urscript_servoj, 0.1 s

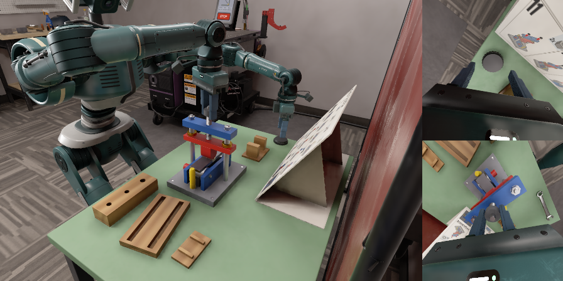R joints 109 12 -95 84 -72 91 7, 456 2 231, 0 0 -100, -90 44 0, 30. L joints 82 47 -89 65 -93 83 -137, 565 365 55, 0 -1 -100, 42 -91 1, 75. Torso joints 353. Base. Camera 826 -573 522, -47 74 -49, 84 54 1
servoj([1.8974, 0.2134, -1.6516, 1.4648, -1.2514, 1.5968, 0.1222]) # right
rq_move(186) # right
servoj([1.4340, 0.8117, -1.5494, 1.1270, -1.6161, 1.4572, -2.3941]) # left
rq_move(82) # left
set_torso([0.353])
set_base([0.000, 0.000, 0.0000])

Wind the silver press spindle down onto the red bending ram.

servoj([1.8974, 0.2131, -1.6516, 1.4647, -1.2514, 1.5968, 0.1311]) # right
rq_move(149) # right
